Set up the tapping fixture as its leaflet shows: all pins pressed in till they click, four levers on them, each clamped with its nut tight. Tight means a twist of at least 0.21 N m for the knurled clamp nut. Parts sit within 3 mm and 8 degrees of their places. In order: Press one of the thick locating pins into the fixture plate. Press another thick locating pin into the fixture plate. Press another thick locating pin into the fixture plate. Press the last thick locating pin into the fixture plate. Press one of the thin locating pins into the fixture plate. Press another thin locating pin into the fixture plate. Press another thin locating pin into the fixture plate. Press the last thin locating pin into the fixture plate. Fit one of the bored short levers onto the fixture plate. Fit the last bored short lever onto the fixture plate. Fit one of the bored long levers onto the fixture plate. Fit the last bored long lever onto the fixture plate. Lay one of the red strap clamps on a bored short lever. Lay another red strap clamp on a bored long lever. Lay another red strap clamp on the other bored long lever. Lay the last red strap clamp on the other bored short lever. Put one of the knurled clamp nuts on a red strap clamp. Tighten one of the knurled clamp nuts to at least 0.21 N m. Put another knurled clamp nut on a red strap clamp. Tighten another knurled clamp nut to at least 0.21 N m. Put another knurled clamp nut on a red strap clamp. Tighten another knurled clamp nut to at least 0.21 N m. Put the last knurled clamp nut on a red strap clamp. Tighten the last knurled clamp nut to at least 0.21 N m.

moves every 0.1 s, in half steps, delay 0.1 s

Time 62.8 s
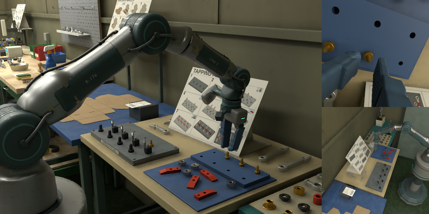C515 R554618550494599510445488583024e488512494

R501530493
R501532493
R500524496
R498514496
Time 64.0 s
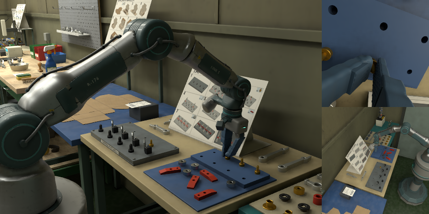C515 R555625549493599510445488583007e490516494

hold
hold
R499486498
R496470500
R486458507
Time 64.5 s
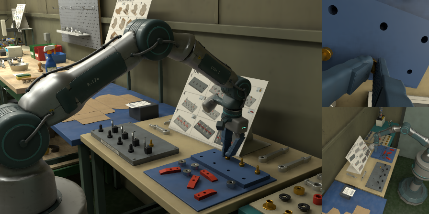C515 R555625549493599510445487583006e490516494

R469458518
R445468537
R425482554
R413488563
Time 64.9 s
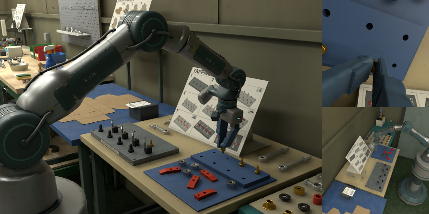C515 R549617553493599510445488583006e485510495

R409488564
R409486564
R409486564
R409486564
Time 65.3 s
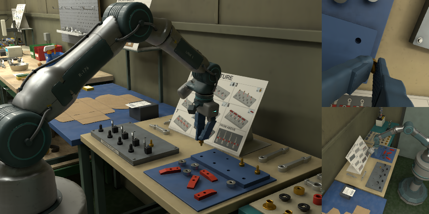C515 R531616567494599510445488583006e475505502

R408488563
R409488564
R409486564
R409486564
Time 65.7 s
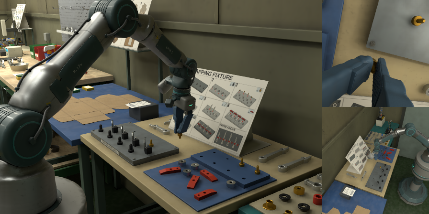C515 R512613581494599510445488583006e465502508

R411486563
R413488563
R416488559503500501500
R430490547
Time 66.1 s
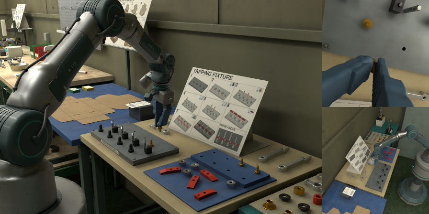C515 R493611595494599510445488583006e456502515

R447494536
R464504523
R478510514
R489508505
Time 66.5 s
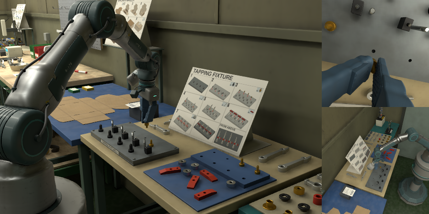C515 R481611603494599511445488583006e450504519

hold
hold
hold
hold
hold
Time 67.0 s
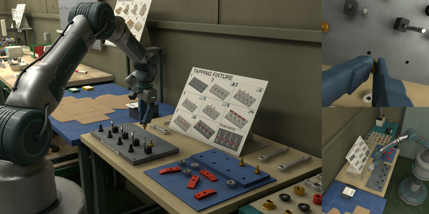C515 R480612605493599511445487583006e449504520

R502496495
hold
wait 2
R501508497
R501522497503500501500
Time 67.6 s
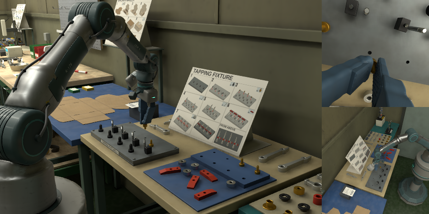C515 R480612604493599511445487583006e450504519

R498538496
R498544496503500501500
R498538496
R501526497
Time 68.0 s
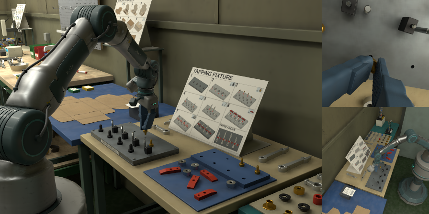C515 R480620604493599512445486583006e451507521

R501516497
R501518497
R501520497
R500524496
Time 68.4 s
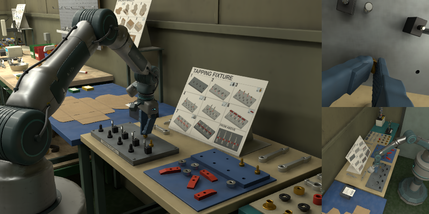C515 R480624604493599513445485582006e451509522

hold
hold
R500504496
R500494496
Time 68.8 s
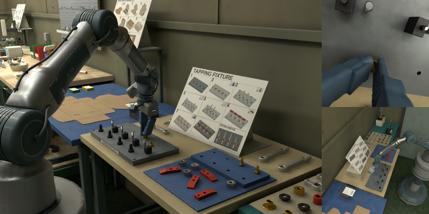C515 R480625604493599513445485582006e452510523

R500492496
hold
hold
R501496497
R501498497500500500518
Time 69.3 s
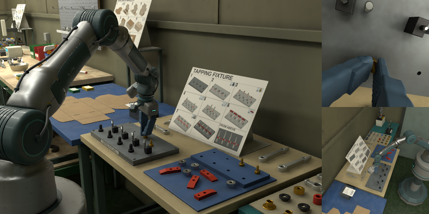C515 R480625604492599513445485583006e451509522

R501500497
hold
hold
hold
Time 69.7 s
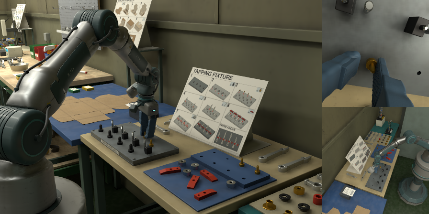C515 R480625604492599513445485583024e452510522

hold
R499484498
R501468497
R508456489
R521458476
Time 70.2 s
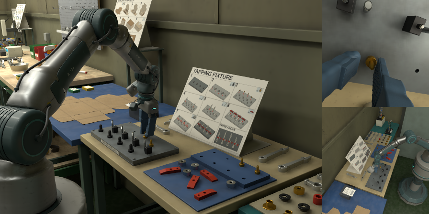C515 R480622605493599513445485583024e451508522

R546470458
R569486442
R581494429
R587496424
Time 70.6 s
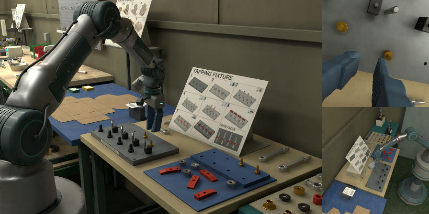C515 R489616597493599513445485582024e455504516

R589496423497500499500
R589496423
R587496424
R589496423
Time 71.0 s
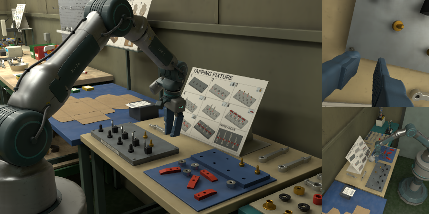C515 R508616582492599512445486583024e464502509

R589496423
R589496423
R590496425
R590496425
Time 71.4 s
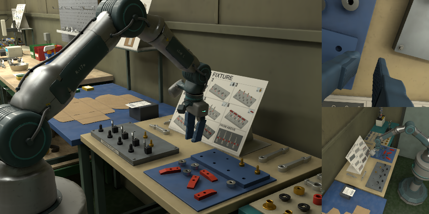C515 R527616566492599512445486583024e473502501

R589496423497500499500
R587496424
R586496427
R583496430498500496500
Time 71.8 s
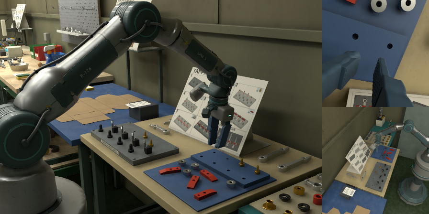C515 R546615550492599511445487583024e483505493

R570496439
R554500452
R535506468
R521514480
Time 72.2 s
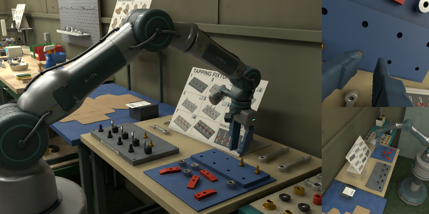C515 R561615538493599511445487583024e491510487

R509510491
hold
hold
hold
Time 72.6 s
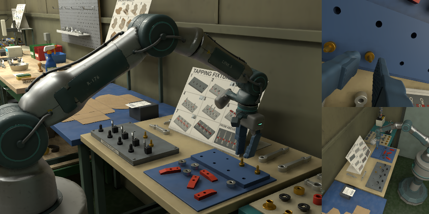C515 R564618535493599510445488583024e493512486

hold
hold
R495498503
hold
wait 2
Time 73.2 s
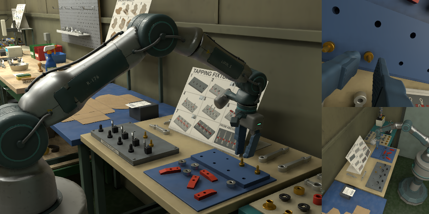C515 R564618535494599510445488583024e492512486

R498510496
R499524494
R499534494
R502530495
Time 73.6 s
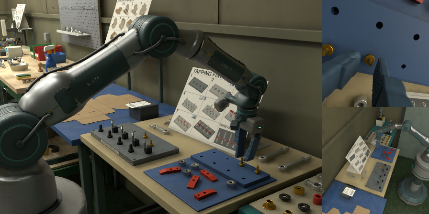C515 R564621535494599510445488583024e493513486

R500520496
R498510496
hold
hold
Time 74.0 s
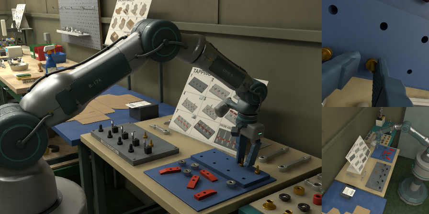C515 R564625534494599510445488583024e495516487

R497500499500500500482
hold
hold
hold
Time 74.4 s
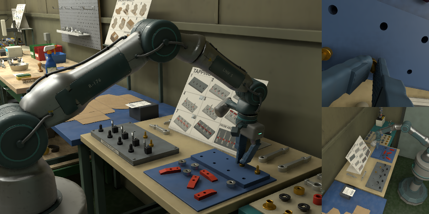C515 R564625534494599510445488583007e495516487

hold
R497500499500500500497
hold
hold
R497484499
